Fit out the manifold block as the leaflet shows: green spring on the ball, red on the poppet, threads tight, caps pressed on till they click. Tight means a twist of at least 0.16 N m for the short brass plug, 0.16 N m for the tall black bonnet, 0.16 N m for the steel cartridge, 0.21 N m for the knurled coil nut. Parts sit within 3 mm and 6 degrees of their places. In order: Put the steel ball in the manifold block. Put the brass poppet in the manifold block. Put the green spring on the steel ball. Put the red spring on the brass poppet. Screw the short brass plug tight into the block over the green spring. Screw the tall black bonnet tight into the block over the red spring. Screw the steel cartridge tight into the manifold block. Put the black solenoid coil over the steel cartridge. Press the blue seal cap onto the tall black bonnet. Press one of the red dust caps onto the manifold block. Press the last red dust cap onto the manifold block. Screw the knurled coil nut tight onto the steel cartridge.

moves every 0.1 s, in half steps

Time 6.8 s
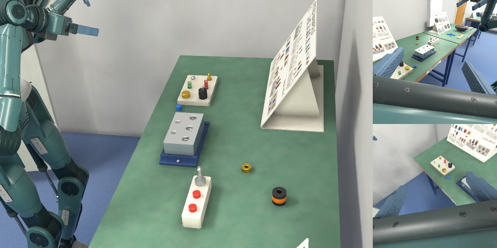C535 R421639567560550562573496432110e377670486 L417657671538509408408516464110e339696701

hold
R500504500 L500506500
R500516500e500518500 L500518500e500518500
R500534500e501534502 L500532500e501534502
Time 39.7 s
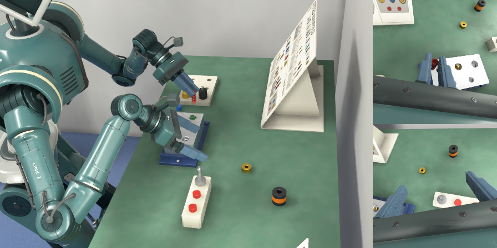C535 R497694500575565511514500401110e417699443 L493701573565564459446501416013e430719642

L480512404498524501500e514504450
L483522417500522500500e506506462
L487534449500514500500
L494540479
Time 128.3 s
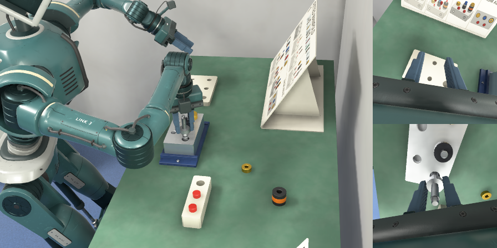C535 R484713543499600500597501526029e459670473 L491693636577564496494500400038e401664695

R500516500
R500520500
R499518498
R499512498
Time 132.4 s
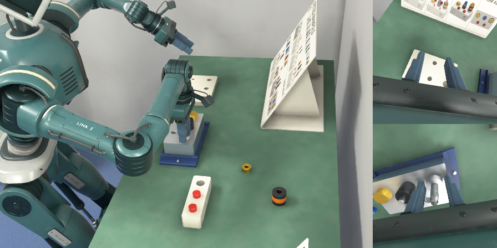C535 R484719542499600500485500401036e458675473 L491693636577564496494500400038e401664695

R500500500502388499500
R500500500499388498500
R500500500499388498500
R500500500500388500500
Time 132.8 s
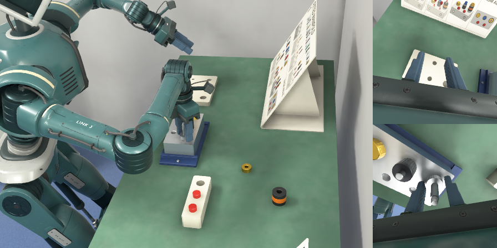C535 R484719542500600500563500422036e458673472 L491693636577564496494500400038e401664695

R499500498500388500500
R500500500500388500500
R500500500500388500500
R500500500500386500500
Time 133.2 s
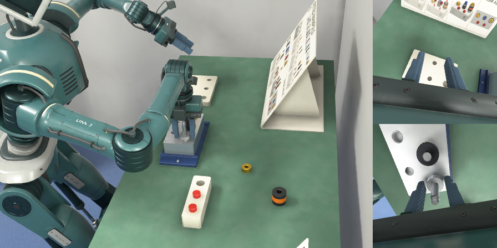C535 R484719542499600500600501495036e459672472 L491693636577564496494500400038e401664695

R500500500500388500500
R500500500500388500500
R500500500500388500500
R500500500502388499500
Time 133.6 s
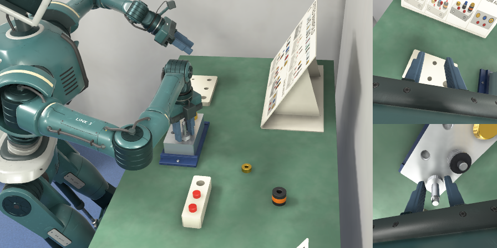C535 R484719542499600500571500571036e459670472 L491693636577564496494500400038e401664695

R500500500502388499500
R500500500499388498500
R500500500499388498500
R500500500500388500500
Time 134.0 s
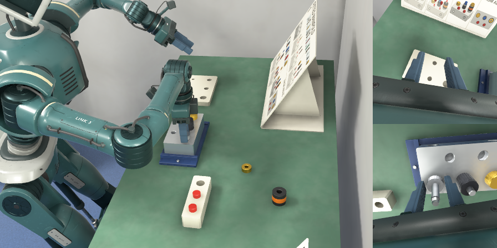C535 R484719542500600501495499600036e459669471 L491693636577564496494500400038e401664695

R500500500500388500500
R500500500500392500500
R500500500500410500500
R500500500499434498481
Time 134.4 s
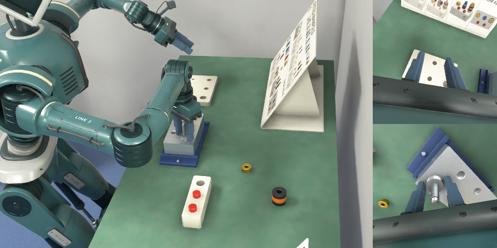C535 R484719542499600501427499568036e459668471 L491693636577564496494500400038e401664695

R500500500499468498500
R500500500500502500500
R500500500501548502500e500498500
R500500500501588502500
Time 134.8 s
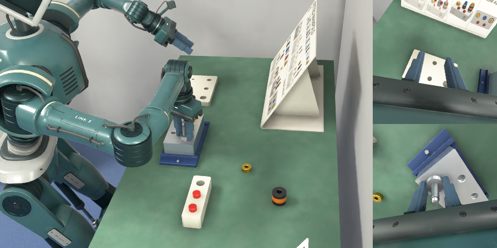C535 R484719542500600500428500569029e459668471 L491693636577564496494500400038e401664695

R500500500500606500500
R500500500501610502500
R500500500501610502500
R500500500500612500500
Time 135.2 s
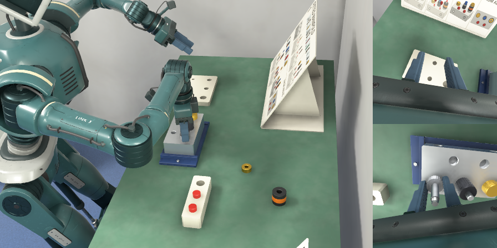C535 R484719543500600500499500600029e459669472 L491693636577564496494500400038e401664695

R502500499500610500500
R502500499501610502500
R500500497501610502500
R500500497500610500500
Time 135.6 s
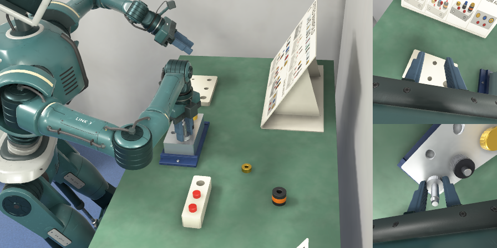C535 R484719543499600501572500569029e459671472 L491693636577564496494500400038e401664695

R500500497500610500500e500500500
R500500497500610500500
R500500497500610500500
R500500497498610501500
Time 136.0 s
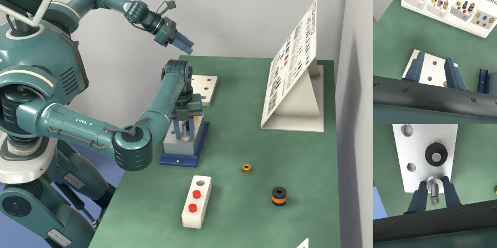C535 R484719543500600501600500494029e459671472 L491693636577564496494500400038e401664695

R499500498498610501500
R499500498501610502500
R499500498501610502500
R498500497501610502500
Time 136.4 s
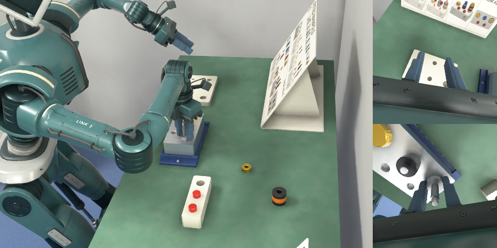C535 R484719543500600501564500423029e459673472 L491693636577564496494500400038e401664695

R499500498500612503500
R499500498500610503500
R499500498501610502500
R497500500501610502500
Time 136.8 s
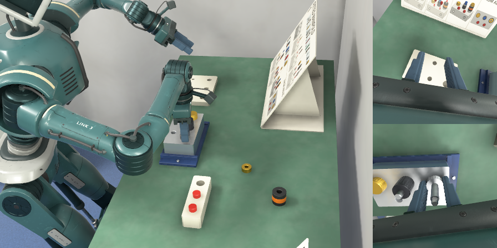C535 R484719542500600500487500401029e458675472 L491693636577564496494500400038e401664695

R497500500501610502500
R497500500501608502500
R497500500501610502500
R498500501500610500500
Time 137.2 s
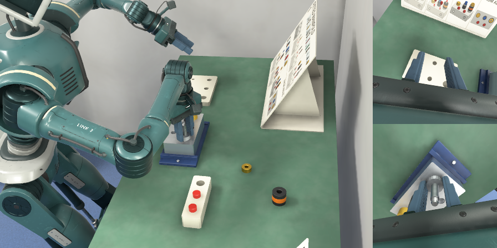C535 R484719542500600501419500441029e458678473 L491693636577564496494500400038e401664695

R498500501500610500500e500504503
R498500501501602502500
R498500501501564502500
R500500500500524500500
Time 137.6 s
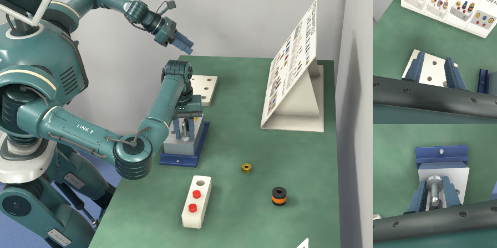C535 R484719542500600500400500506029e458679473 L491693636577564496494500400038e401663695

hold
hold
R500500500500488500515
R500500500500470500507
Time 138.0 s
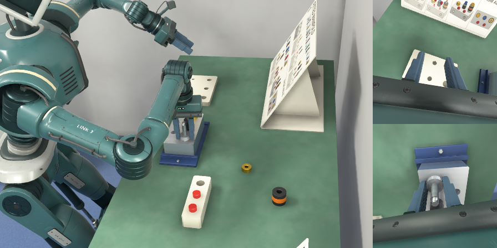C535 R484719542500600500400500504029e458679473 L491693636577564496494500400038e401664695

R500500500500436500500
R500500500500404500500
R500500500500390500500
R500500500500388500500
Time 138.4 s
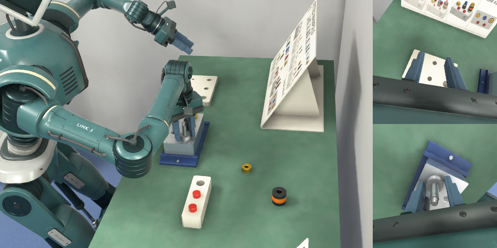C535 R484719542500600500416500445036e458677473 L491693636577564496494500400038e401664695

R500500500500388500500
R500500500500388500500
R500500500502388499500
R500500500502388499500
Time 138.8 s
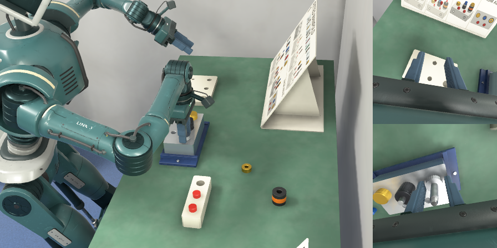C535 R484719542499600501485501401036e458675472 L491693636577564496494500400038e401664695

R500500500499388498500
R500500500499388498500
R500500500500388500500
R500500500500388500500
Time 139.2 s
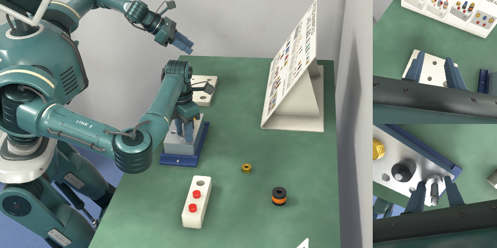C535 R484719542499600500563501423036e458673472 L491693636577564496494500400038e401664695

R500500500500388500500
R500500500500386500500
R502500499500388500500
R500500500502388499500
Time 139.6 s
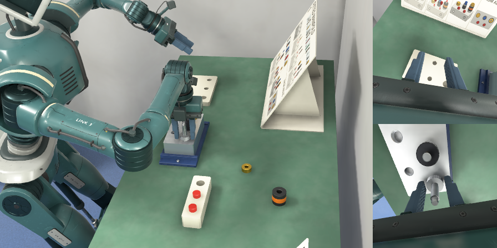C535 R484719542499600500600501495036e459671472 L491693636577564496494500400038e401664695

R500500500502388499500
R499500498500388500500
R499500498499388498500
R500500500499388498500
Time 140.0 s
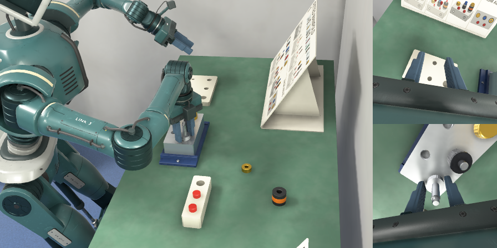C535 R484719542500600501571500570036e459670471 L491693636577564496494500400038e401664695

R500500500500388500500
R500500500500388500500
R500500500500388500500
R500500500500388500500
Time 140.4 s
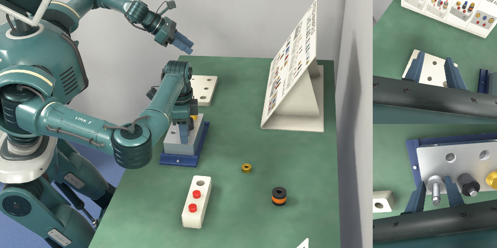C535 R484719542500600501495499600036e459669471 L491693636577564496494500400038e401664695

R500500500500388500500
R500500500499390498500
R500500500499410498500
R500500500500436500481
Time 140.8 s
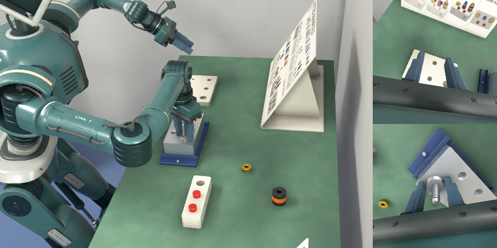C535 R484719542500600500427500568036e459668471 L491693636577564496494500400038e401664695

R500500500500468500500
R500500500500502500500
R500500500500548500500
R500500500500588500500
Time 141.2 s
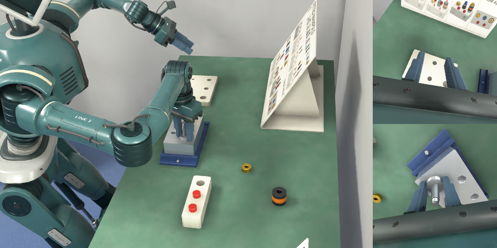C535 R484719542500600501427499569029e459668471 L491693636577564496494500400038e401664695

R500500500500608500500
R502500499500610500500
R502500499501610502500e500498500
R502500499501610502500
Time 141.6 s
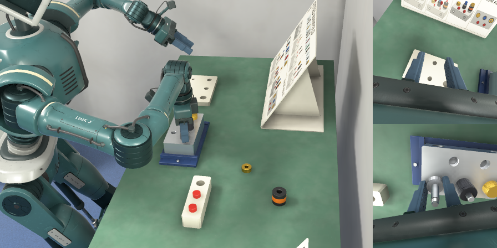C535 R484719543500600500499500600029e459669471 L491693636577564496494500400038e401663695

R502500499500610500500
R502500499500612500500
R502500496500610500500
R502500496500610500500
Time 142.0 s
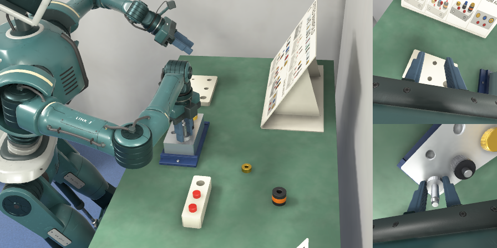C535 R484719543500600500572500569029e459670472 L491693636577564496494500400038e401663695

R502500496500612500500
R500500497500610500500
R499500496500610500500
R499500496501610502500
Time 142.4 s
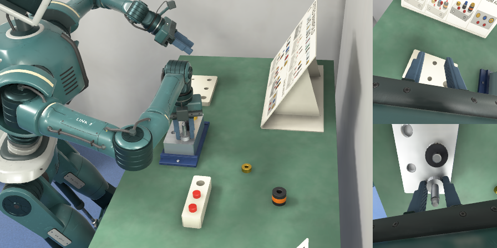C535 R484719543500600500600500494029e459671472 L491693636577564496494500400038e401663695

R499500496501610502500
R499500496498610501500
R499500496500610503500
R498500497500612503500
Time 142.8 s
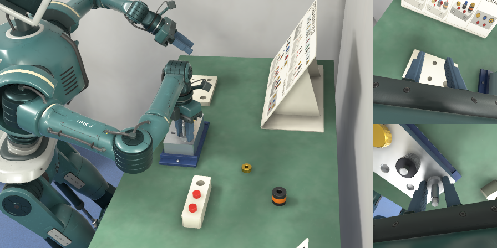C535 R484719543500600501564501423029e458673472 L491693636577564496494500400038e401663695

R498500497500610503500
R498500497500610503500
R496500498501610502500
R496500498501610502500e499504498
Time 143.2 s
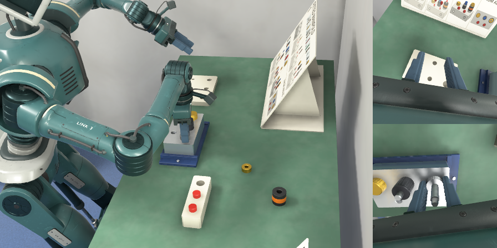C535 R484719542500600500487500401029e458676472 L491693636577564496494500400038e401663695

R497500500501608502500
R497500500501610502500
R497500500501610502500
R498500501501610502500
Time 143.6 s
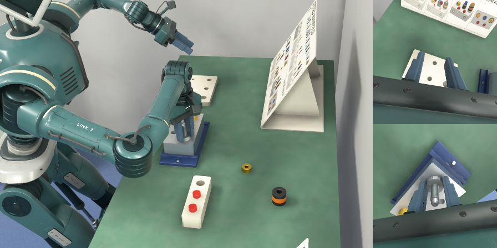C535 R484719542500600500419500441029e458677473 L491693636577564496494500400038e401664695

R498500501501610502500
R498498501501602502500
R498498501501564502500
R498498501503524500500
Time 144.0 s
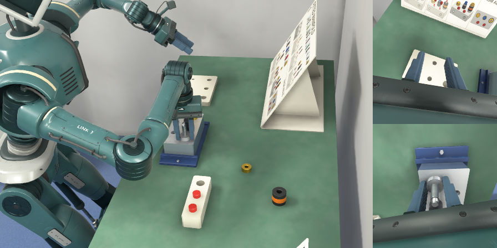C535 R484720542500600500400500505029e458679473 L491693636577564496494500400038e401664695

hold
R501498502500500500500
hold
hold
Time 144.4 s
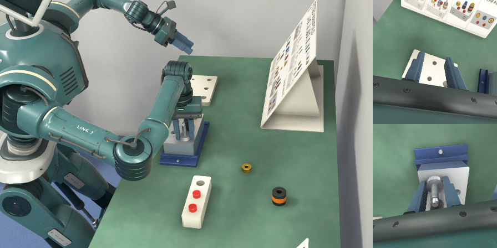C535 R484720542500600500400500507029e458679473 L491693636577564496494500400038e401664695

R500500500500488500514
R500500500500470500507
R499500498500436500500
R500500500500406500500
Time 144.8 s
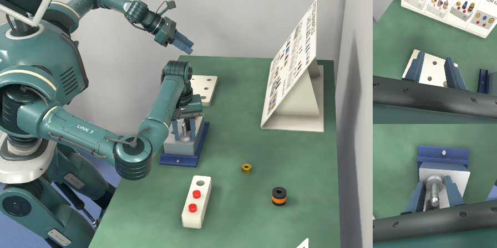C535 R484719542500600501402500483036e458679473 L491693636577564496494500400038e401664695

R500500500500390500500
R500500500500388500500
R500502500499388498500
R500500500499388498500
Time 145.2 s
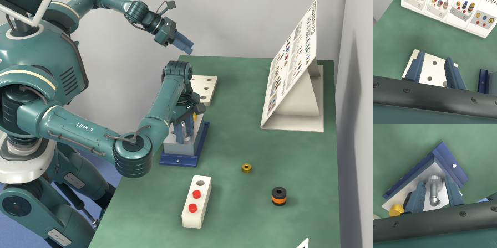C535 R484720542500600500446500416036e458676472 L491693636577564496494500400038e401664695

R500498500500388500500
R500500500500388500500
R502502499500388500500
R500500500500386500500
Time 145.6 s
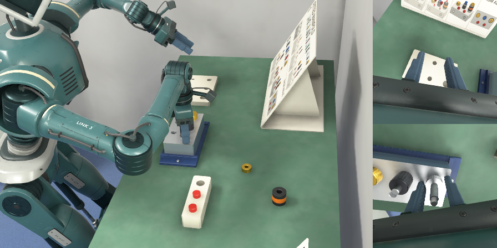C535 R484720542499600500526500403036e458674472 L491693636577564496494500400038e401664695

R500500500500386500500
R500500500502388499500
R500500500502388499500
R499500498500388500500
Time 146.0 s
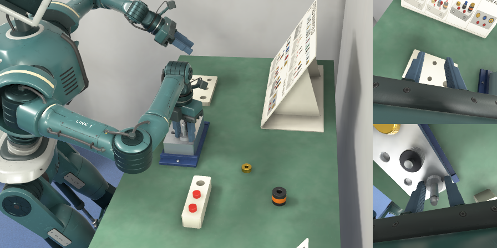C535 R484720542500600501589501455036e458673472 L491693636577564496494500400038e401664695

R500500500499388498500
R500500500500388500500
R500500500500388500500
R502500499500388500500
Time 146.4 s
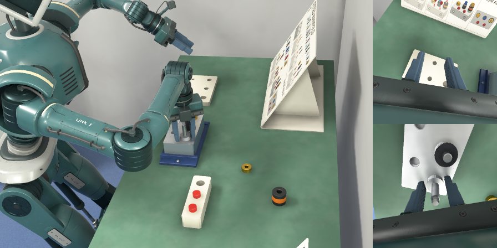C535 R484720542499600501593500536036e459671471 L491693636577564496494500400038e401664695

R500500500500388500500
R500500500500388500500
R500500500500386500500
R500500500500386500500
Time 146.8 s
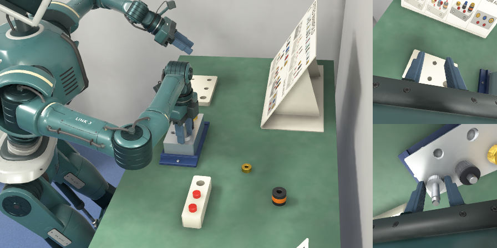C535 R484720542499600500536500593036e459670471 L491693636577564496494500400038e401664695

R500500500502388499500
R500500500502388499500
R499500498499388498500
R500500500499392498500
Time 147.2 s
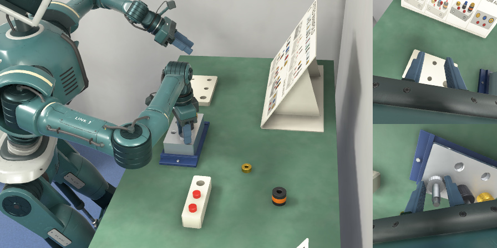C535 R484720542500600501455499589036e459669471 L491693636577564496494500400038e401664695

R500500500500410500500
R500500500500434500481
R500500500500468500500
R500500500500502500500
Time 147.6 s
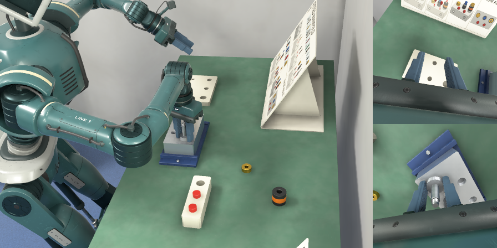C535 R484720542499600501418499557029e459668471 L491693636577564496494500400038e401664695

R500500500500548500500e501494502
R500500500500588500500
R502500499500608500500
R502500499500610500500
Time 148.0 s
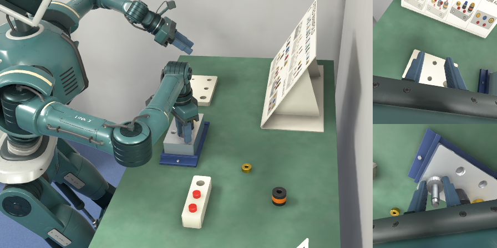C535 R484720542500600501459499591029e459668471 L491693636577564496494500400038e401664695

R502500499500610500500
R502500499501610502500
R503500498501612502500
R502500496500612500500
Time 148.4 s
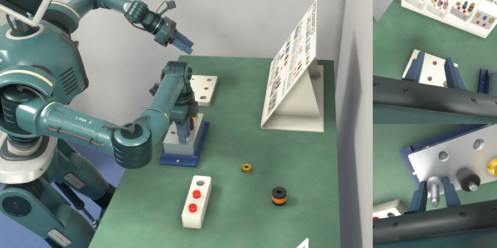C535 R484720543500600501539499592029e459669471 L491693636577564496494500400038e401664695

R502500496500610500500
R502500496500610500500
R502500496500610500500
R501500494498612501500
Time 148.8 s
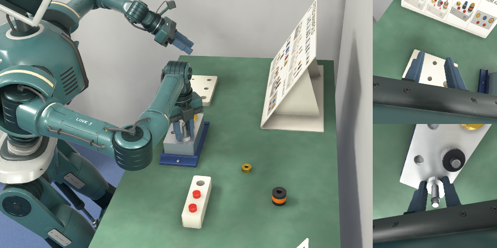C535 R484720543500600501594500535029e459671472 L491693636577564496494500400038e401664695

R501500494498612501500
R501500494498610501500
R498500494500610503500
R498500494501612502500
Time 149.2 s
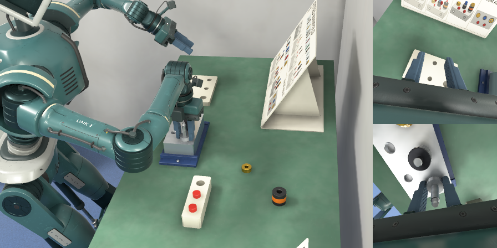C535 R484720543500600501590500455029e458673472 L491693636577564496494500400038e401664695

R498500494500612503500e499502498
R496500495500610503500
R496500495500610503500
R496500495500610503500
